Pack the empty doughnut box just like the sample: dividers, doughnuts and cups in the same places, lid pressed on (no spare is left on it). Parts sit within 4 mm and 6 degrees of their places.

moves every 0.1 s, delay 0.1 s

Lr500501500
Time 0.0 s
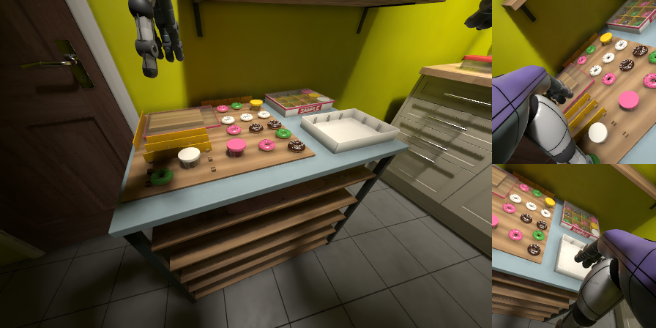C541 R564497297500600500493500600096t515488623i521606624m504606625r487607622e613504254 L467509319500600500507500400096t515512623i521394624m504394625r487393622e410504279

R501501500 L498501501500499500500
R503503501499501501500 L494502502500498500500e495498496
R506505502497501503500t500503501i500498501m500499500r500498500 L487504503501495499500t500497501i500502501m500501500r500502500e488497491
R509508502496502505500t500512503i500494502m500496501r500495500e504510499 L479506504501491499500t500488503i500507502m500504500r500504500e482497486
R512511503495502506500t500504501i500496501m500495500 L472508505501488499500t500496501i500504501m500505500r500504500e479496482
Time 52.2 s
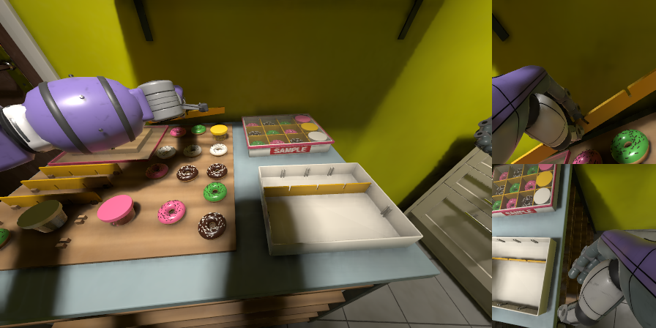C541 R602534305435561454498559581039t515520624i521574625m504574625r488575622e621525242 L443556381485584552524554420000t515459623i523445624m505445624r490457556e404528281

hold
hold
L501500498
L502500496499500500500
L505500493498500500500
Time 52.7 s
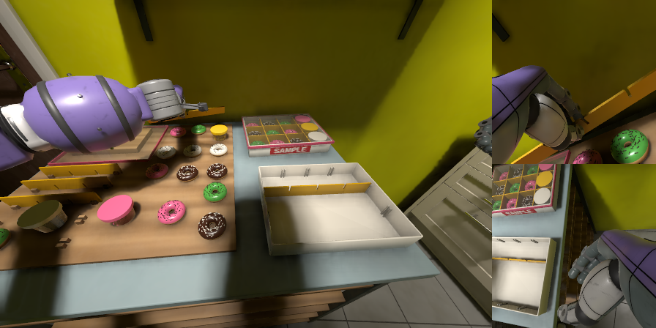C541 R602534305435561454498559581039t515520624i521574625m504574625r488575622e621525242 L444556380485584552524554419000t515459623i523445624m505445624r490457556e404528280

L507499491498501500500
L510499487497502500500
L512498484496502499500e498492498
L515498480495502499500
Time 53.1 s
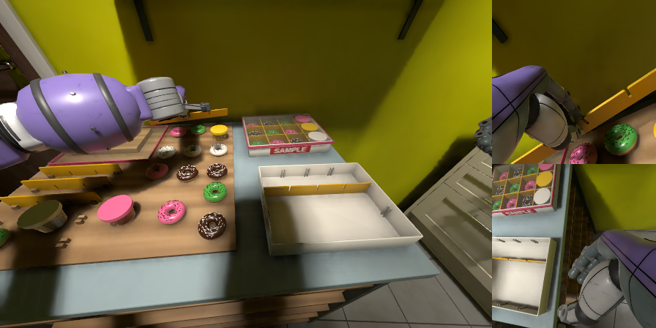C541 R602535305435561454498559581039t515520624i521574625m504574625r488575622e621525242 L448556375486587548523550416000t515459623i523445624m505445624r490457556e403527280

L515498479494502499500
L516500479494502499500
L516500479494503499500
L516499479494503500500
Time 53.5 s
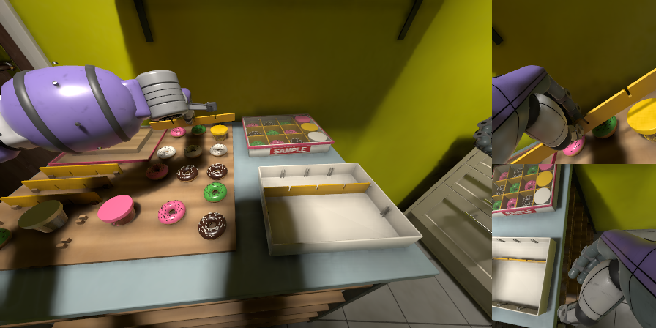C541 R602535305435561454498559581039t515520624i521574625m504574625r488575622e621525242 L455556366489590542520543412000t515459623i523445624m505445624r490457556e403525279

L516498480494502500500
L517498479494502499500e502492501
L517499479494502499500
L516499479495502499500
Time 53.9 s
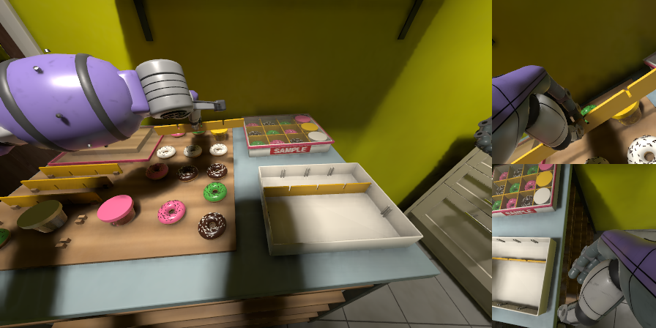C541 R602534305435561454498559581039t515520624i521574625m504574625r488575622e621525242 L461555356491593534518535408000t515459623i523445624m505445624r490457556e404522280

L517499480495503499500
L518500480494503499500
L518499481494502499500
L519499482495502500500e509493505
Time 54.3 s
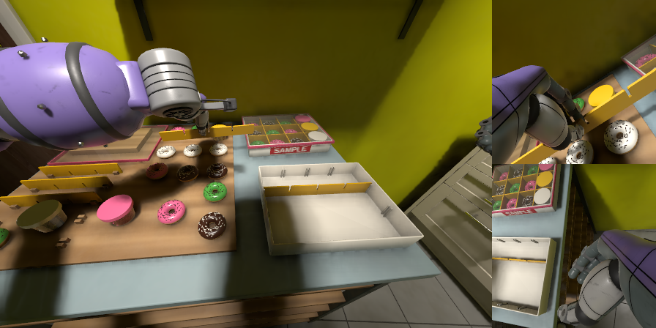C541 R602534305435561454498559581039t515520624i521574625m504574625r488575622e621525242 L469555348494596528515528405000t515459623i523445624m505445624r490457556e406521281

L518498482496502500500
L519498483497501500500
L519499483497501499500
L520499483497501500500
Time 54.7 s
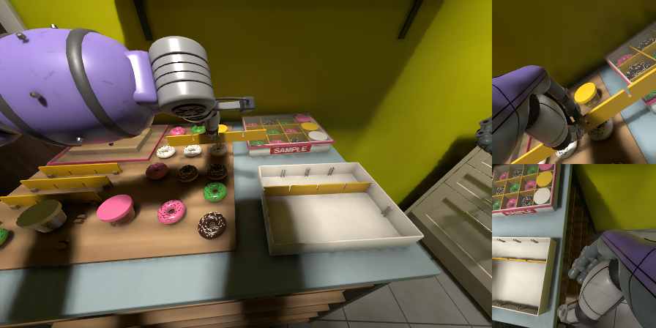C541 R602534305435561454498559581039t515520624i521574625m504574625r488575622e621525242 L477554340495597523513524404000t515459623i523445624m505445624r490457556e410519283

L519499483497501500500
L520500482e514494506
L520501482498501500500
L521500483498501500500
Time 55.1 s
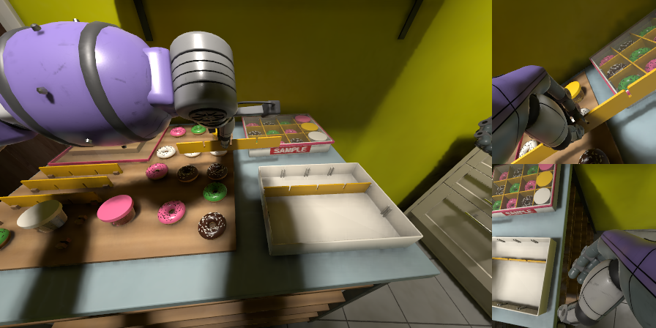C541 R601535305435561454498559581039t515520624i521574625m504574625r488575622e621525242 L486555333495598520512521403000t515459623i523445624m505445624r490457556e416517286

L522501483497501499500
L521500484497501499500
L521499484497501500500
L522499483498501500500e520494506
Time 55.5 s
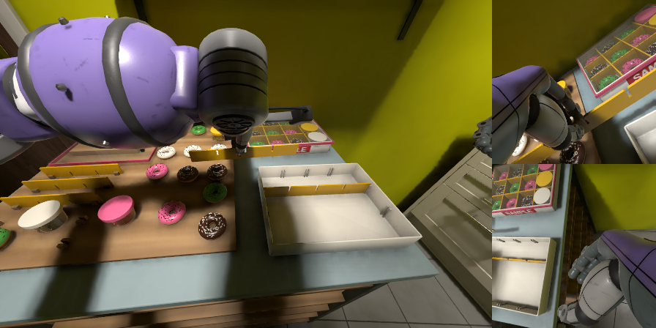C541 R602535305435561454498559581039t515520624i521574625m504574625r488575622e621525242 L495555325496599516510517402000t515459623i523445624m505445624r490457556e424517289

L523500484498501500500e520487504
L522500484498501500500e521484503
L522499485498501500500e520487502
L522501484497501500500e521486501
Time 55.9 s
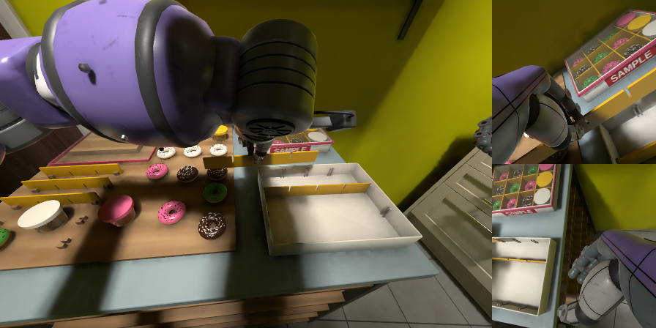C541 R602535305435561454498559581039t515520624i521574625m504574625r488575622e621525242 L504555319496599514509514401000t515459623i523445624m505445624r490457556e432512291

L522501484497501499500t500490496e521484499
L521500483498501499500
L521500483498501500500
L521499484498501500500
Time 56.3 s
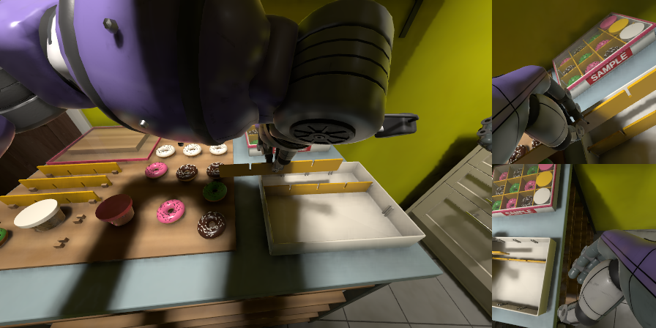C541 R602533304435561454498558581039t515520624i521574625m504574625r488575622e621525242 L513553311497599511508511401000t515459622i523446624m505445624r490457556e442506290

L522500484497501500500e522495500
L521500484497501499500e522489497
L522501482e522486495
L522502483498501499500
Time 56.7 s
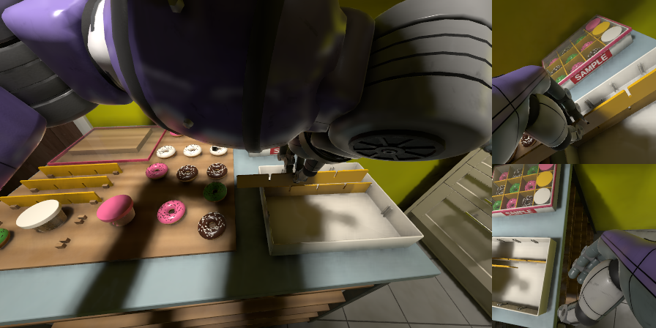C541 R602534305435561454498559581039t515520624i521574625m504574625r488575622e621525242 L523554304498600507506507400000t515459622i523446624m505445624r490457556e451503290

L522504486497501500500
L520505489
L518508491
L515509494
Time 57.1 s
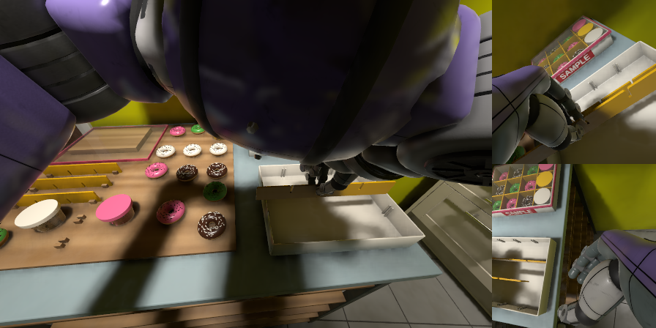C541 R602534304435561454498559581039t515520624i521574625m504574625r488575622e621525242 L531556298497600504506505400000t515459622i523446624m505445624r490457556e461503289

L512509496e513501498
L508507497
L505504498
hold
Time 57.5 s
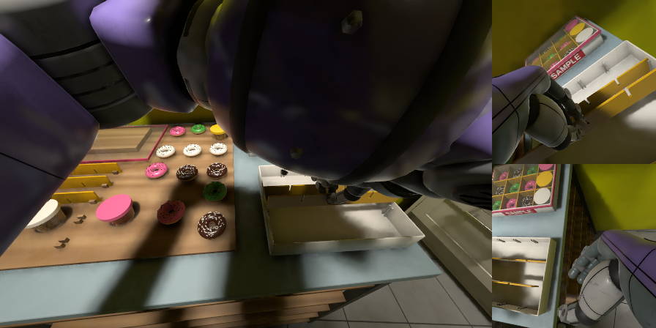C541 R602534304435561454498559581039t515520624i521574625m504574625r488575622e621525242 L535559297497600504506505400000t515459622i523446624m505445624r490457556e465504288

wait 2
L500501500
L500501500501501500500
L501502500
L501503500
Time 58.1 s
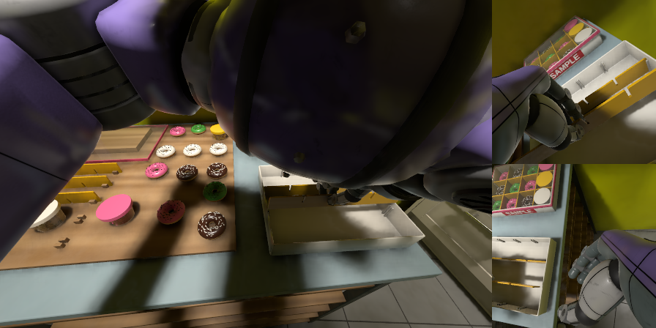C541 R602534304435561454498559581039t515520624i521574625m504574625r488575622e621525242 L535560297498600505505505400000t515459622i523446624m505445624r490457556e465504288

L500504500500500499500
L500505500
L500505500
L500504500
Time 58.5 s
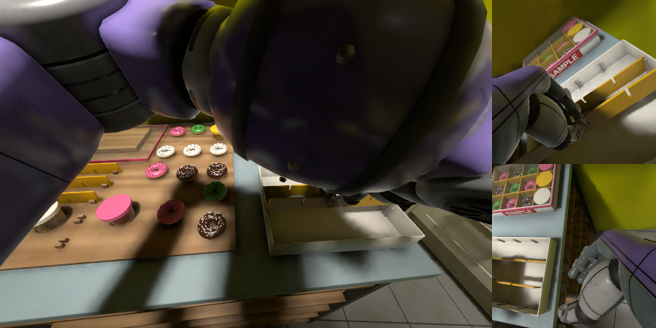C541 R602534304435561454498559581039t515520624i521574625m504574625r488575622e621525242 L536561297498600505505505400000t515459622i523446624m505445624r490457556e465505289

L500503500
L500502500
hold
L500501500
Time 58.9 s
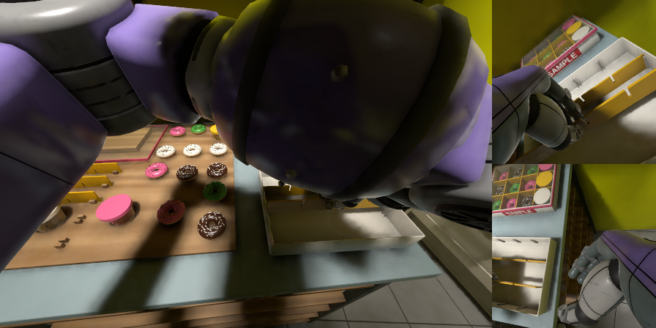C541 R602534304435561454498559581039t515520624i521574625m504574625r488575622e621525242 L536563297498600505505506400000t515459622i523446624m505445624r490457556e465506289

hold
hold
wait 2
L500500500500500501500
L500501500
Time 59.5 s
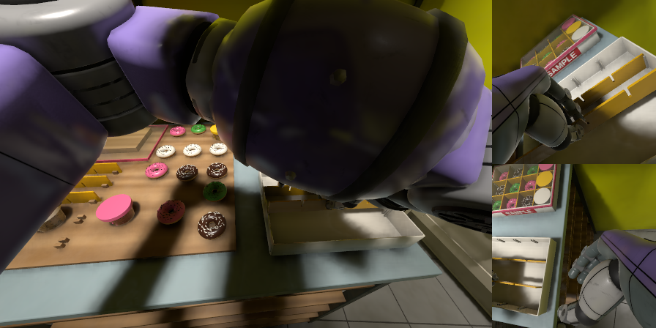C541 R602534304435561454498559581039t515520624i521574625m504574625r488575622e621525242 L535563297498600505505506400000t515459622i523446624m505445624r490457556e465506289

L500502500
L500503500
L501503500
L501503500
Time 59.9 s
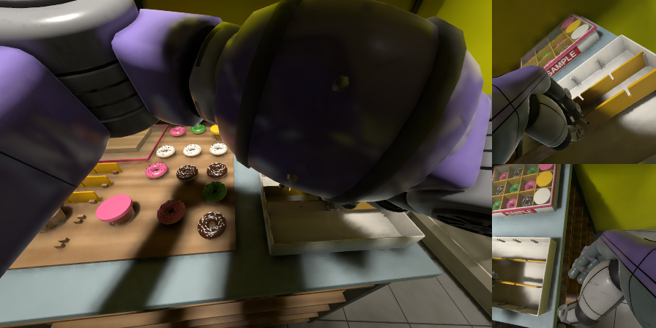C541 R602534304435561454498559581039t515520624i521574625m504574625r488575622e621525242 L536564297498600505505506400000t515459622i523446624m505445624r490457556e466506289

L500503500
L500503500
L500503500
hold
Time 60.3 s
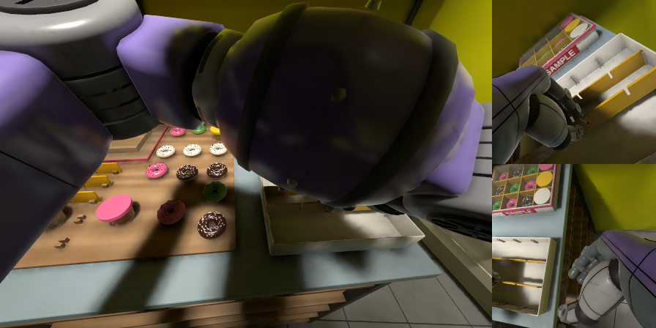C541 R602534304435561454498559581039t515520624i521574625m504574625r488575622e621525242 L536565297498600505505506400000t515459622i523446624m505445624r490457556e466507289

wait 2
L500501500
L500502500500500501500
L501503500500499502500
L501504500
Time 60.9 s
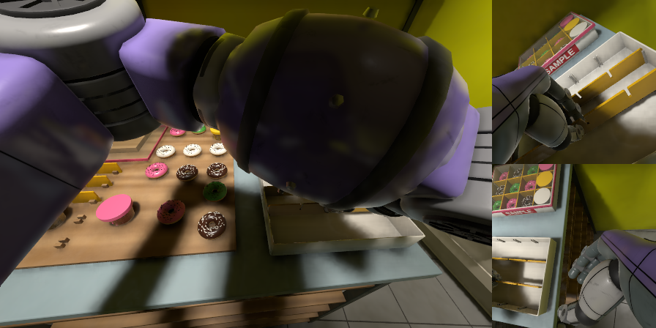C541 R602534304435561454498559581039t515520624i521574625m504574625r488575622e621525242 L536566297497600505505506400000t515459622i523446624m505446624r490457556e467507289

L501504500500500501500
L500504500
L500505500
L500506500
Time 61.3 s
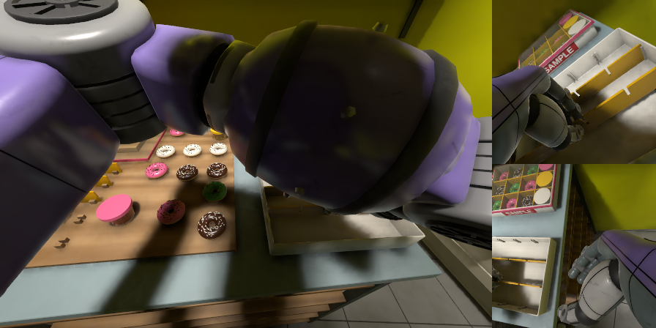C541 R602534304435561454498559581039t515520624i521574625m504574625r488575622e621525242 L536568297495600505505506400000t515459622i523446624m505445624r490457556e467508289

L499505500
L499505500
L500505500
L500505500
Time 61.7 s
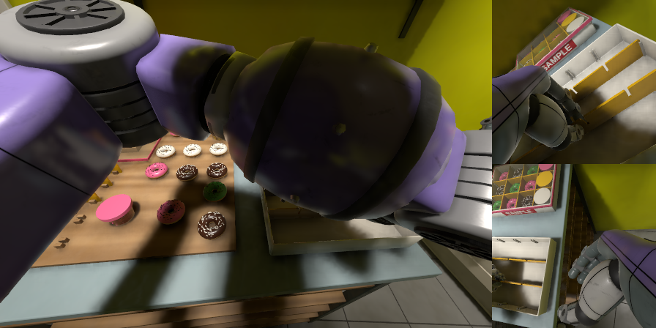C541 R602534304435561454498559581039t515520624i521574625m504574625r488575622e621525242 L535570297495600506505506400000t515459622i523446624m505445624r490457556e468509290

L500504500
L500503500
L500500500
hold
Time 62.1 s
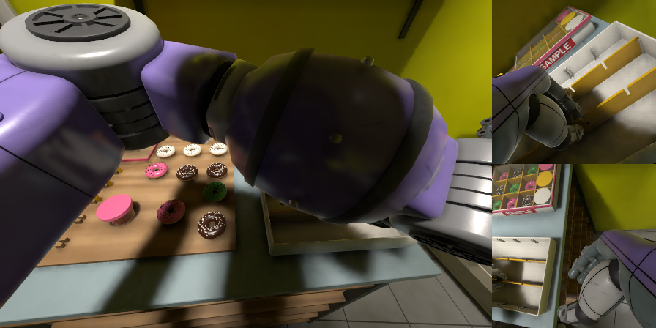C541 R602534304435561454498559581039t515520624i521574625m504574625r488575622e621525242 L536571297495600506505506400000t515459622i523446624m505446624r490457556e468510290

hold
hold
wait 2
Lt500491497
Lt500496499i500503499m500503499
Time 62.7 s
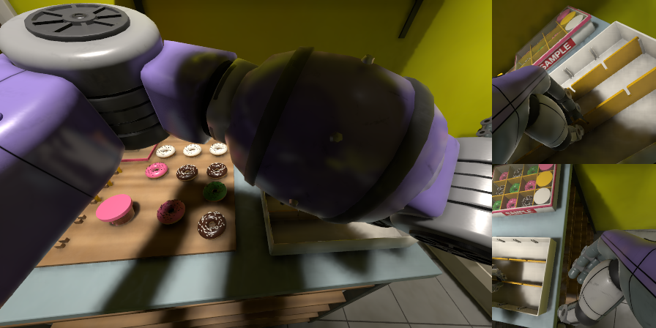C541 R602534304435561454498559581039t515520624i521574625m504574625r488575622e621525242 L536571297495600505505506400000t515459622i523446624m505446624r490457556e468510290

Lt500500499i500499500m500499500
Lt500501500
Lt500501500i500498500m500498500
Lt500502500i500498500m500498500
Lt500503500i500497500m500497500
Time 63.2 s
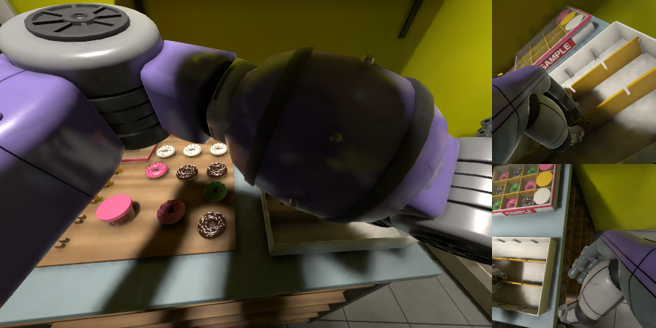C541 R602534304435561454498559581039t515520624i521574625m504574625r488575622e621525242 L536571297495600505505506400003t515461623i523444624m505444624r490457556e468510290

Lt500503500i500497500m500497500
Lt500505501i500496500m500496500r500502504
Lt500505502i501496501m501496501r500503506
Lr500502508
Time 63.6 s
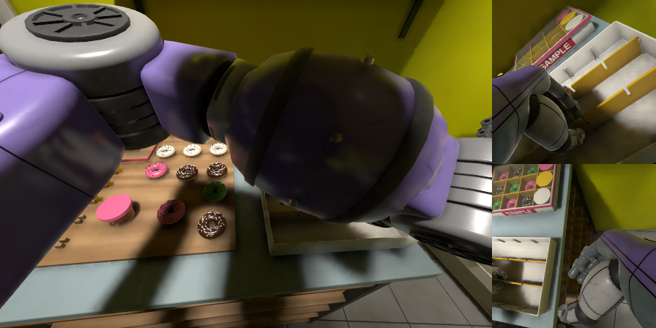C541 R602534304435561454498559581039t515520624i521574625m504574625r488575622e621525242 L536571297495600505505506400011t515465623i523439624m505439624r490459558e468510290

Lt501503501
Li500499500m500499500r500500504
hold
Lt500501500
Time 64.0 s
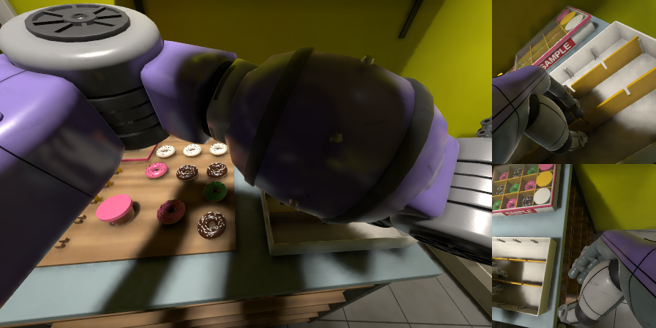C541 R602534304435561454498559581039t515520624i521574625m504574625r488575622e621525242 L536571297495600505505506400017t515469624i524437625m506437625r490460566e468510290

hold
L500497499
L500493499
L500486500
L499477501
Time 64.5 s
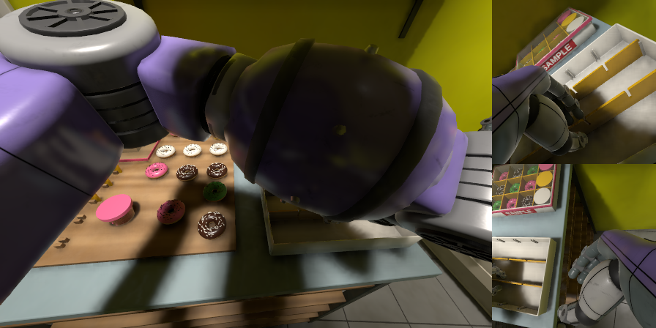C541 R602534304435561454498559581039t515520624i521574625m504574625r488575622e621525242 L536568297495600505505506400018t515470624i524437625m506437625r490460566e467509289

L494471502
L486470504e483479496
L476477507
L468487510500499499500e466488500
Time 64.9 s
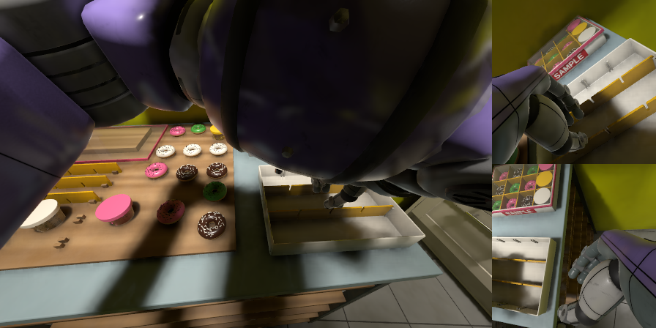C541 R602533304435561454498559581039t515520624i521574625m504574625r488575622e621525242 L530556299496600506505506400018t515470624i524437625m506437625r490460566e460501288

L464495512
L461497513
L460498512
L460498512500499499500
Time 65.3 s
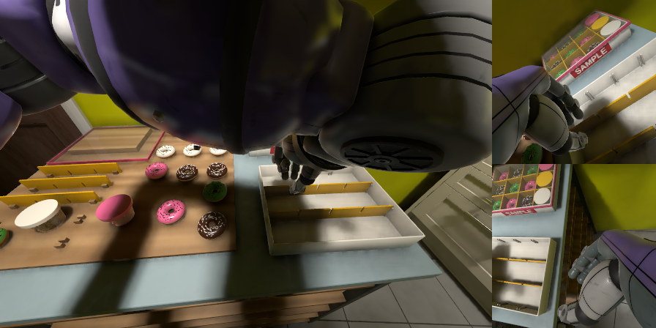C541 R602534304435561454498559581039t515520624i521574625m504574625r488575622e621525242 L514554304497600506506506400018t515470624i524437625m506437625r490460566e443501289

L460497512e456502493
L460496513
L462496513
L463496513500499499500
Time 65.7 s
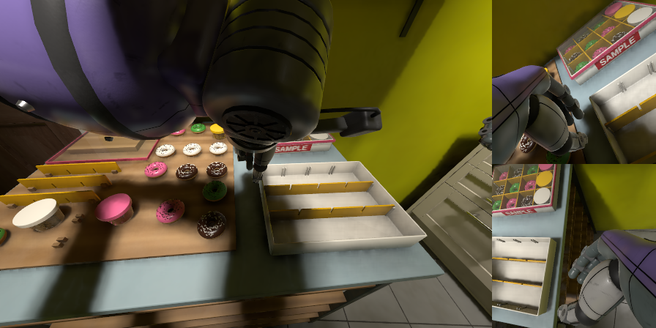C541 R602533304435561454498559581039t515520624i521574625m504574625r488575622e621525242 L497552309498600506507506400018t515470624i524437625m506437625r490460566e424502285

L462497512e460504484
L461497510
L461498509
L461499509
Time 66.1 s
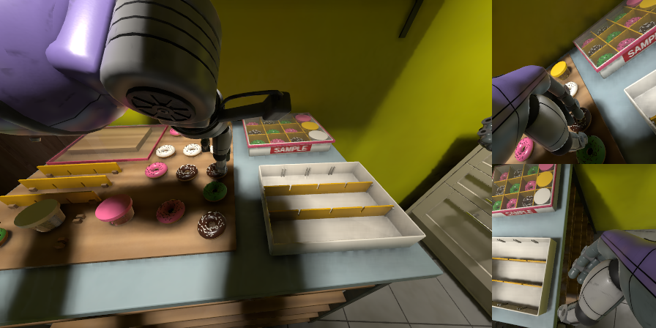C541 R602533304435561454498559581039t515520624i521574625m504574625r488575622e621525242 L480551314499600506508506400018t515470624i524437625m506437625r490460566e407505278

L461499509500500499500
L459500509e466509473
L459501508
L460500506
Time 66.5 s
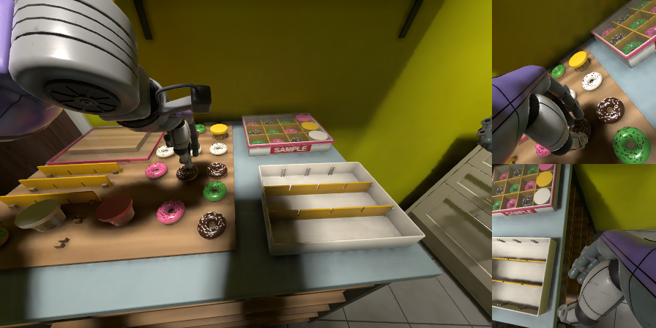C541 R602534305435561454498559581039t515520624i521574625m504574625r488575622e621525242 L463552317500600506508506400018t515470624i524437625m506437625r490460566e393510267

L460501506
L459501506
L459501506
L458502506
